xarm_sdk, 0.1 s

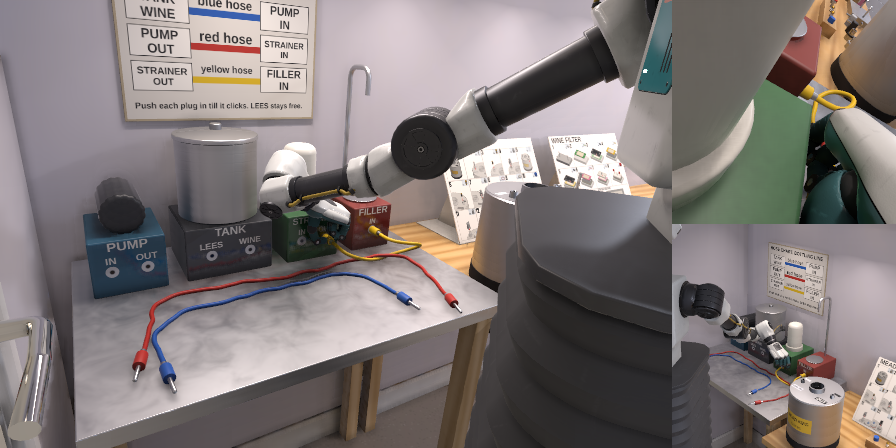R 494 -408 39, 2 -14 -99, -71 -70 9, 3, tips 14 34 106, 18 59 109, 6 45 63, -10 43 56, -22 42 51. Base. Camera 188 446 433, 30 -88 -35, -94 -34 6
arm.set_servo_cartesian([494.4, -408.3, 39.3, 175.1, -6.7, -44.7])
arm.set_gripper_position(29)
arm.move_thumb(14.3, 34.0, 105.5)
arm.move_index(18.0, 59.5, 108.9)
arm.move_middle(6.3, 45.0, 63.1)
arm.move_ring(-10.0, 43.2, 55.8)
arm.move_little(-21.9, 41.7, 50.7)
base.move(0.0, 0.0, 0.0)

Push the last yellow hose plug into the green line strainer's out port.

arm.set_servo_cartesian([501.8, -414.7, 41.6, 175.3, -7.4, -44.7])
arm.set_gripper_position(0)
arm.move_thumb(20.1, 52.0, 95.0)
arm.move_index(23.1, 39.0, 94.9)
arm.move_middle(6.4, 44.6, 63.2)
arm.move_ring(-10.3, 42.6, 56.1)
arm.move_little(-21.5, 41.7, 50.6)
